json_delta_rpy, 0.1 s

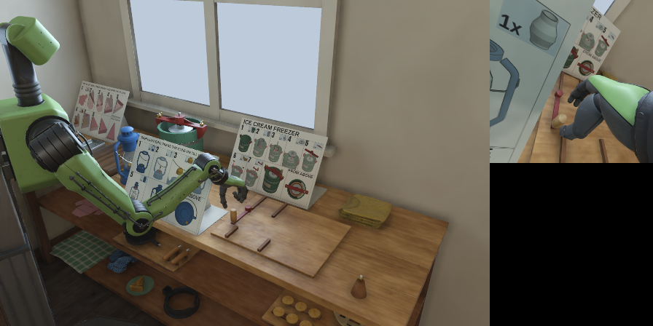R 608 -130 107, 0 0 -100, 100 7 0, 51, tips 15 14 124, 24 80 125, 6 80 125, -10 40 66. Base. Camera -33 -1229 918, 48 75 -46, 84 -54 -2

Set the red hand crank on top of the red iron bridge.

{"arm": {"position": {"x": 0.4, "y": -0.9, "z": -10.9}, "grip": 0.54}}
